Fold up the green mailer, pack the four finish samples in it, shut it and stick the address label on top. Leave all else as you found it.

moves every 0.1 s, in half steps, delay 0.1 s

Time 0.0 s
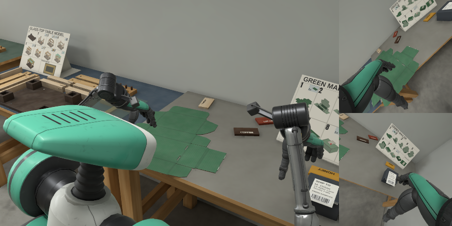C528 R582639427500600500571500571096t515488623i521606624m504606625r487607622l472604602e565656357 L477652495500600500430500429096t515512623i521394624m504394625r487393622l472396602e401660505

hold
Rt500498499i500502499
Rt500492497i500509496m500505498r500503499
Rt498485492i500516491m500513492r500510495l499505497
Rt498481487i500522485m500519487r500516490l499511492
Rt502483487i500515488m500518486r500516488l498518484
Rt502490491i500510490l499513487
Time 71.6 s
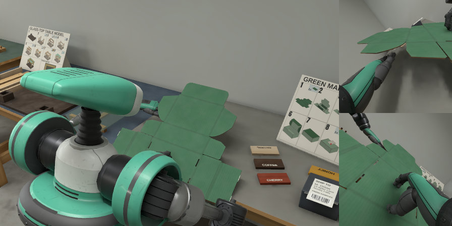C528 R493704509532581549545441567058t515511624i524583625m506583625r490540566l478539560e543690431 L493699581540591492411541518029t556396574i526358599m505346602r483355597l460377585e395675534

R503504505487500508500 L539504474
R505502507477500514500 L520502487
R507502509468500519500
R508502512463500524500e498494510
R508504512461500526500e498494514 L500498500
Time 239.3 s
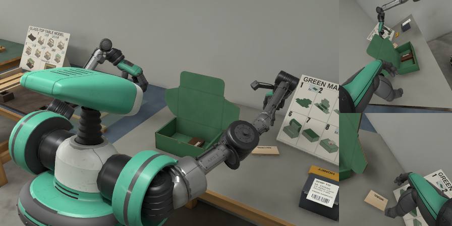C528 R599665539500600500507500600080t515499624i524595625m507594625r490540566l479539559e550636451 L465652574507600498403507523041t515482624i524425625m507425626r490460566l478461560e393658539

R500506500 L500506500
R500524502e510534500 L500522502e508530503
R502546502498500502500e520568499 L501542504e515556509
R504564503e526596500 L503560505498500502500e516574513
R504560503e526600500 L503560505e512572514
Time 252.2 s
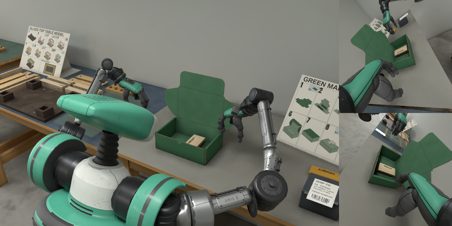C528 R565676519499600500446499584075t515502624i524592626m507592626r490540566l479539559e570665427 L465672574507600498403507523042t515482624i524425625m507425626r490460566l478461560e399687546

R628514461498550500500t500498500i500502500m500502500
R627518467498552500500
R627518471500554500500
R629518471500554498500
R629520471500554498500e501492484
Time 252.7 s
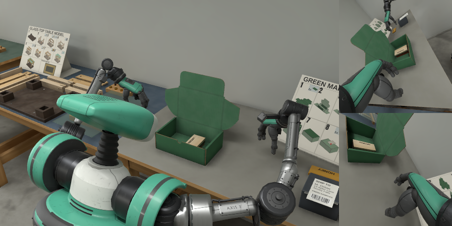C528 R599680510498600500490500599079t515500624i524594626m507594626r490540566l479539559e571666418 L465672574507600498403507523042t515482624i524425625m507425626r490460566l478461560e399687546

R626520473500554498500t500499500
R626518473500554498500
R626518473498554498500
R624518474498552498500
R618518475498548498500i500501500m500501500
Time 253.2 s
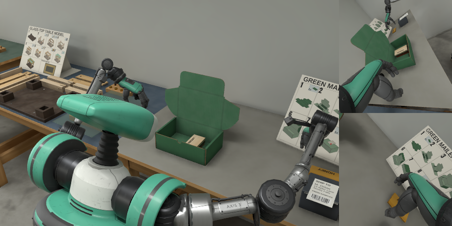C528 R631686502498600500537501593080t515499624i524594626m507594626r490540566l479539559e570663422 L465672574507600498403507523042t515482624i524425625m507425626r490460566l478461560e399687546

R593514479501540496500
R561508488501526496500
R531502495499514496500
R510498500
hold
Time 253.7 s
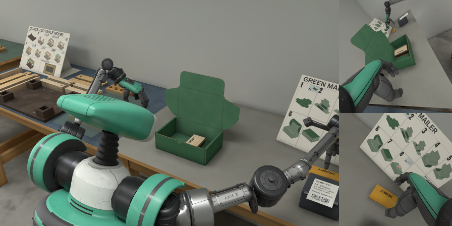C528 R646688498499600500556500583081t515499624i524595626m507595626r490540566l479539559e568660431 L465672574507600498403507523042t515482624i524425625m507425626r490460566l478461560e399687546

hold
R500500502500500500500
hold
R500502502t500501500
R502514500
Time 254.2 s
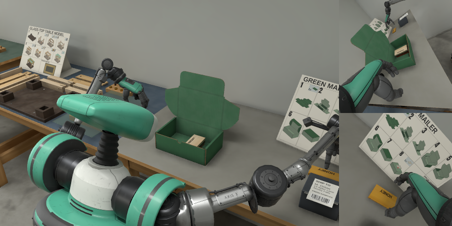C528 R646688499500600500556500583081t515499624i524595626m507595626r490540566l479539559e568660431 L465672574507600498403507523042t515482624i524425625m507425626r490460566l478461560e399687546

R504530501i500501500
R504548503t500505500i500498500m500498499r500500499
R503558505t500501500i500499500m500499500r499500500
R504556503t500505500i500498500m500498499
R502546500t500498500i500500499m500501500r500500501
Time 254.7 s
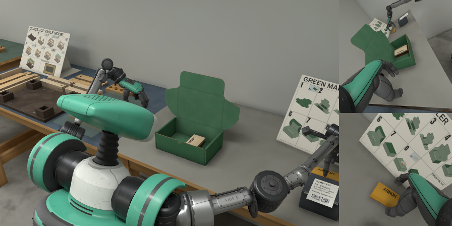C528 R647700499499600500556501583076t515502624i524594626m507594625r490540566l479539559e569666430 L465672574507600498403507523042t515482624i524425625m507425626r490460566l478461560e399687546

R500532500i500500499
R498522500i500501500m500501500
R500510500
Rt500499500
hold
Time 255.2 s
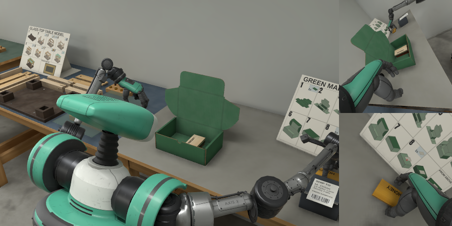C528 R647705500500600500556500583079t515500624i524594625m507594625r490540566l479539559e569669429 L464672574507600498403507523042t515482624i524425625m507425626r490460566l478461560e399687546

Rt500503500i500496500m500496501
Rt500504500i500495500m500494501 L500500500
Rt500504500i500495500
Rt500504500i500495500
Rt500504500i500495500m500495500
Rt500504500i500495500m500495500
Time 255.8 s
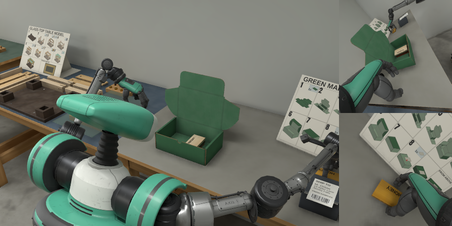C528 R647705500500600501556500583068t515506624i523587625m507591625r490540566l479539559e569669429 L464672574507600498403507523042t515482624i524425625m507425626r490460566l478461560e399687546

Rt500504500i500495500m500495500
Rt500504500i500495500m500495500
Rt500504500i500495500m500495500
Rt500504500i500495500m500495500
Rt500504500i500495500m500495500
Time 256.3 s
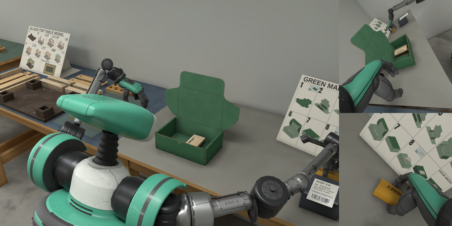C528 R647705500500600500556500583057t515510624i523579625m507586625r490540566l479539559e569669429 L464672574507600498403507523042t515482624i524425625m507425626r490460566l478461560e399687546

Rt500504500i500495500m500495500
Rt500499500i501500500m500495500
Rm500495500
Rm500495500
Rm500495500
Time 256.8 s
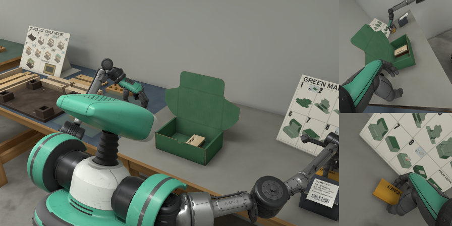C528 R647705500500600500556500583054t515510624i524579625m507579625r490540566l479539559e569669429 L464672574507600498403507523042t515482624i524425625m507425626r490460566l478461560e399687546

Ri499500500m500499500
Rt501518498i499492499m500493498r500500498l500500499
Rt502534493i498484497m499486496r500500497l500500497
Rt504543488i498478496m499480494l501500497
Rt503541488r500500497
Rt503542487i498476495m499477493r500500497l501501498
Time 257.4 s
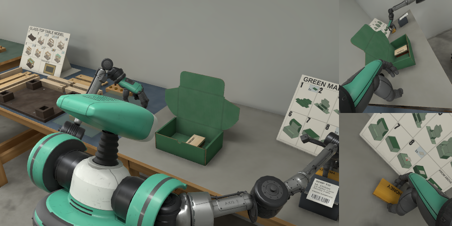C528 R647705500500600500556500583049t515514624i524578625m506578625r490540563l479539557e569669429 L464672574507600498403507523042t515482624i524425625m507425626r490460566l478461560e399687546

Rl501500498
Rr500500497l500500498
Rm500478493l500500498
Rr500500497l500500498
hold
R498500498r500501498l500501498
R498490498
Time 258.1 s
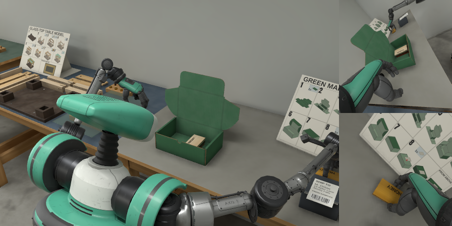C528 R647705500500600501556500583048t515514624i524577625m506577625r491540558l479539553e569669429 L464672574507600498403507523042t515482624i524425625m507425626r490460566l478461560e399687546

R496474499
R488452502500496500500r499501499l500501499e501476494
R471438505500490500500e503474484
R445430511500482500500
R422430517500472500500r500502499l500501500
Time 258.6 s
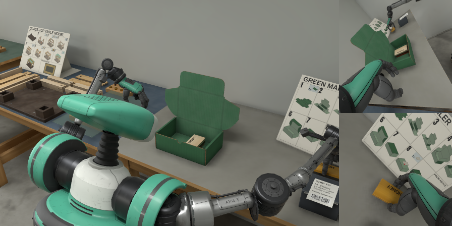C528 R643695500500600500552500585048t514513624i524577625m506577625r490541557l478541551e570664426 L465672574507600498403507523042t515482624i524425625m507425626r490460566l478461560e399687546

R406440519500464500500
R395452521500458502500
R382464525500450502500
R374472527500444502500e501500484
R372478527502440502500
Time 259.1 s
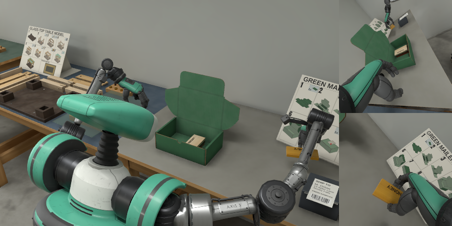C528 R617682506501600500518500598048t514513624i524577625m506577625r490543556l478542551e571664418 L465672574507600498403507523042t515482624i524425625m507425626r490460566l478461560e399687546

R372482527502438502500
R369484529500436502500
R369484529500436502500
R369484529500438502500e496498536
R371484529500440502500e493496541
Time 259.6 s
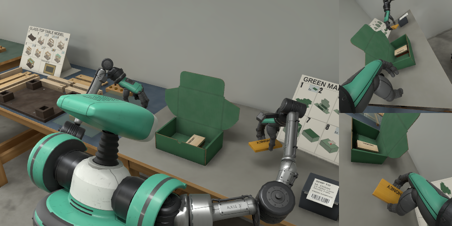C528 R584678514500600500464500593048t514513624i524577625m506577625r490543556l478542551e570665422 L465672574507600498403507523042t515482624i524425625m507425626r490460566l478461560e399687546

R376484536500446502500e489496551
R381490545500452502500e485496564
R387494556500462502500e479496574
R392498565500470502500e475492579
R397500570500476502500
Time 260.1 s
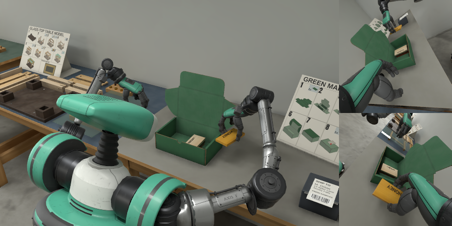C528 R553675525500600500429500570048t514513624i524577625m506577625r490543556l478542551e566664439 L465672574507600498403507523042t515482624i524425625m507425626r490460566l478461560e399687546

R401502572502480502500
R405504571502482500500
R414512567502484500500
R434532552500488500500
R458554535500492500500e479516527
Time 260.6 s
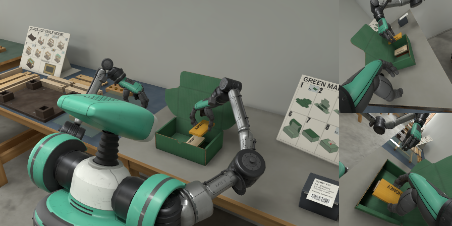C528 R530677544499600500418499557048t514513624i524577625m506577625r490543556l478542551e556663458 L464672574507600498403507523042t515482624i524425625m507425626r490460566l478461560e399687546

R483572519e497528506
R496572510e505534493
R502560502502500500500e508532491
R500540500
R500526500
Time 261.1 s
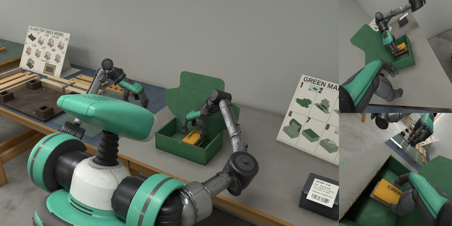C528 R526694548499600500416499555048t514513624i524577625m506577625r490543556l478542551e556670458 L465672574507600498403507523042t515482624i524425625m507425626r490460566l478461560e399687546

R500518500
R500508500
hold
hold
R500500500
hold
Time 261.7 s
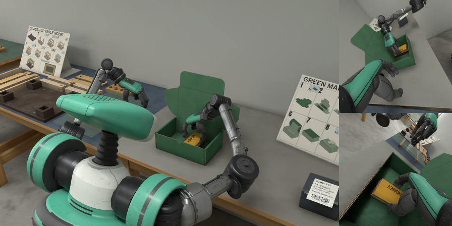C528 R526696548499600500416499555048t514513624i524577625m506577625r490543556l478542551e556671458 L464672574507600498403507523042t515482624i524425625m507425626r490460566l478461560e399687546

hold
hold
R500498500
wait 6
Rt505543486i498478495
Rt504539490i498480496m499480494
Rt502519498i499491499m500491498
Rt500499500i500501500m501500500
Rm500501500
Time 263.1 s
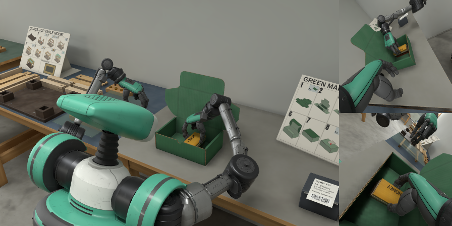C528 R526696548499600500416499555050t514512625i524577626m507577625r490543556l478542551e556671458 L465672574507600498403507523042t515482624i524425625m507425626r490460566l478461560e399687546

Rt500499500i500502500m500502500
Rt500499500i500502500m500502500
Rt500497500i500504500m500504500
R500498498t500492499i500509500m500509500r500499502l500500503
R501494496t501494500r500498506l501498505
R501470494t501498500i500504500m500504500r500499504l501497506
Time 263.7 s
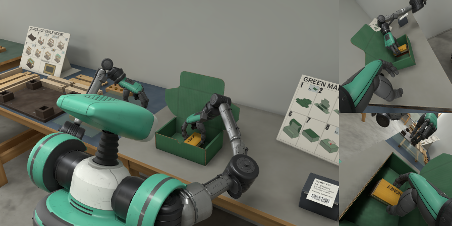C528 R526695548499600500416499555067t514504624i524587626m507587625r490542558l478541553e556671458 L465672574507600498403507523042t515482624i524425625m507425626r490460566l478461560e399687546

R501438492i500501500r500497504l500499503
R505420483502506500500t500502500r500498504l500500502
R509422469502514502500l500500502
R518438452503526505500
R524450439505534507500r500501501e548492423
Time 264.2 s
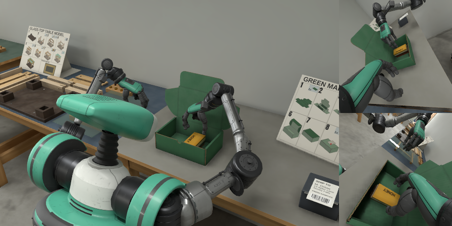C528 R528678542498600502422497563067t515505624i524588626m507587625r490539564l478540558e559665453 L464672574507600498403507523042t515482624i524425625m507425626r490460566l478461560e399687546

R522466443505532507500r500501501l501500501
R515478460503524507500r500501501
R506488479501512504500
Rr500500501
hold
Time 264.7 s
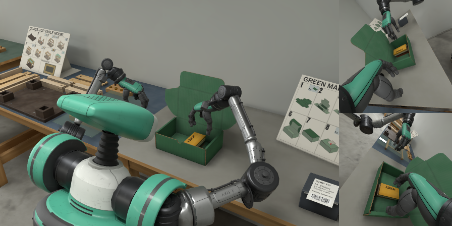C528 R531673533495600506435492575067t515506624i524588626m507587625r490540566l479540559e566665441 L464672574507600498403507523042t515482624i524425625m507425626r490460566l478461560e399687546

hold
R500496498 L500496498
R499482496500500498500e493504507 L498480498e501482496
R497462495e482500513 L497462495e498460489
R497444495502500498500e473486516 L497444495502500498500e498442486
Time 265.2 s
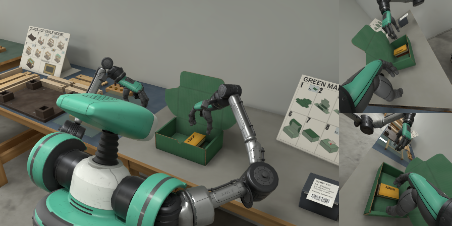C528 R531669532495600506435492575067t515506624i524588626m507587625r490540566l479540559e564665443 L464668574507600498403507523042t515482624i524425625m507425626r490460566l478461560e399683546

R497440495e469478515 L497440495e501438484
R500448498e472472511 L498448498e501440484
R500458502e475468506 L500456500e499444484
R500462502e475468504 L502464502e499450484
R502462502e475468506 L502462502e501448484
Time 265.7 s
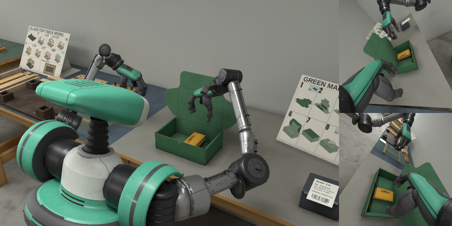C528 R531656532495600506435492575067t515506624i524588626m507587625r490540566l479540559e557658445 L464655573507600499403508523042t515482624i524425625m507425626r490460566l478461560e399668541

R502466502e473470506 L502466500e501450484
R502478502498500502500e473476502 L502476502500500502500e499456482
R502494502e479492505 L502494502e500476488
R502504502e489506504 L502504502
L502506502
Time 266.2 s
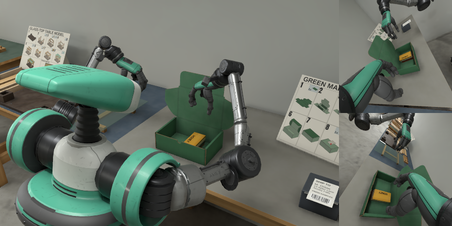C528 R531652532494600505435492575067t515506624i524588626m507587625r490540566l479540559e551654446 L464651574506600498403507523042t515482624i524425625m507425626r490460566l478461560e399660538

hold
hold
R500480498502514500500t500501500i500499500
R504466501504532501500t500506500i500498500m500497500
R508450503508552499500t500502500i500499500m500498500
